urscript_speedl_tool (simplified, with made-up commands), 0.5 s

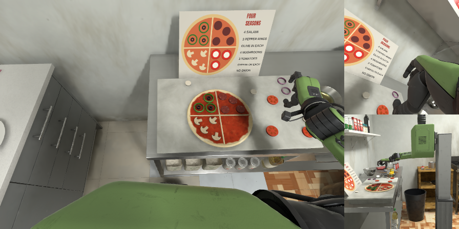R 421 503 363, 12 86 49, 21 -51 84, 38, tips 15 10 114, 15 83 115, 6 44 74, -10 40 66. Camera 1623, 0 88 47, 100 0 0

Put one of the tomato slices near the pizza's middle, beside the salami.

speedl(in_tool([-0.044, 0.032, 0.095, 0.12, -0.12, 0.68]), a=5)
rq_move(154)
set_thumb([0.000, 0.000, 0.000])
set_index([0.000, 0.000, 0.000])
set_middle([0.000, 0.000, 0.000])
set_ring([0.000, 0.000, 0.000])
